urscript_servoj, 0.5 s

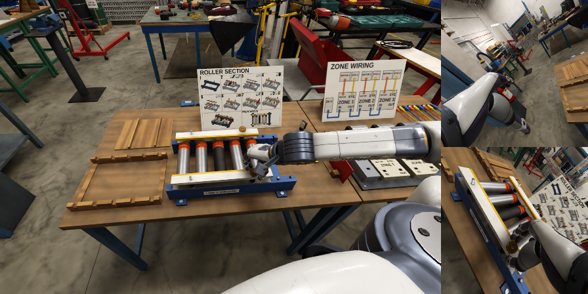R joints 80 87 -106 135 38 -50 60, 408 -313 135, -1 -1 -100, 99 13 -1, 39, tips 15 20 124, 24 73 125, 6 74 125, -10 41 66, -21 39 60. L joints 103 98 -63 129 80 -69 35, 440 395 485, 42 0 -91, -91 0 -42, 96, tips 15 12 123, 21 -106 124, 4 -106 125, -13 -107 122, -28 -104 102. Torso joints 794. Base. Camera 120 -37 656, 61 -31 -72, -45 -89 0
servoj([1.4034, 1.5236, -1.8531, 2.3624, 0.6612, -0.8661, 1.0428]) # right
rq_move(152) # right
set_thumb([0.015, 0.020, 0.124]) # right
set_index([0.024, 0.073, 0.125]) # right
set_middle([0.006, 0.074, 0.125]) # right
set_ring([-0.010, 0.041, 0.066]) # right
set_little([-0.021, 0.039, 0.060]) # right
servoj([1.7957, 1.7087, -1.1083, 2.2559, 1.4021, -1.2020, 0.6051]) # left
rq_move(0) # left
set_thumb([0.015, 0.012, 0.123]) # left
set_index([0.021, -0.106, 0.124]) # left
set_middle([0.004, -0.106, 0.125]) # left
set_ring([-0.013, -0.107, 0.122]) # left
set_little([-0.028, -0.104, 0.102]) # left
set_torso([0.794])
set_base([0.000, 0.000, 0.0000])

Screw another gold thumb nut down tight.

servoj([1.4027, 1.5446, -1.7938, 2.1499, 1.5255, -0.6180, -0.2927]) # right
set_index([0.024, 0.074, 0.125]) # right
set_little([-0.022, 0.039, 0.059]) # right
servoj([1.7952, 1.7077, -1.1084, 2.2554, 1.4008, -1.2028, 0.6053]) # left
set_base([0.000, 0.000, 0.0001])
